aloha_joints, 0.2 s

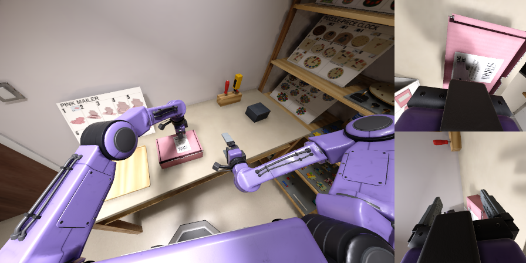R joints 112 55 27 144 -47 98 -3, 457 -211 169, 96 0 -29, -29 -13 -95, 94. L joints 105 -16 23 47 -1 -71 -29, 605 3 87, 0 0 -100, -99 -16 0, 0. Torso joints 779. Base. Camera 125 -13 691, 63 -11 -77, -17 -99 0
[1.829, -0.281, 0.393, 0.814, -0.016, -1.230, -0.515, 0.00, 1.951, 0.962, 0.474, 2.511, -0.812, 1.716, -0.051, 1.00, 0.779, 0.000, 0.000, 0.000]

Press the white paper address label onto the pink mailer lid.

[1.818, -0.283, 0.391, 0.802, -0.016, -1.235, -0.515, 0.01, 1.950, 0.961, 0.476, 2.505, -0.807, 1.709, -0.047, 1.00, 0.779, 0.000, 0.000, 0.000]
